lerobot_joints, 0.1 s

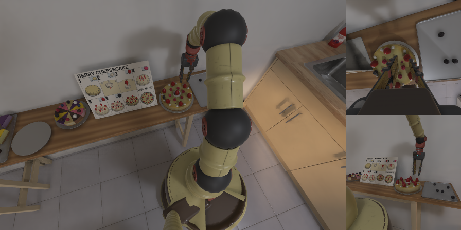R joints 27 21 28 80 9 51 -10, 599 -255 132, 5 11 -99, -38 -92 -12, 32. Torso joints 250. Base. Camera 35 155 865, 43 -24 -87, -49 -87 0
{"j1.pos": 27.3, "j2.pos": 21.0, "j3.pos": 28.5, "j4.pos": 80.5, "j5.pos": 9.0, "j6.pos": 50.7, "j7.pos": -10.4, "grip.pos": 24, "t1.pos": 250.4, "forward.pos": 0.0, "left.pos": 0.0, "turn_left.pos": 0.0}

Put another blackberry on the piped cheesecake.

{"j1.pos": 31.0, "j2.pos": 27.2, "j3.pos": 26.5, "j4.pos": 74.4, "j5.pos": 8.0, "j6.pos": 54.5, "j7.pos": -12.5, "grip.pos": 24, "t1.pos": 250.3, "forward.pos": -0.1, "left.pos": -0.2, "turn_left.pos": 0.0}
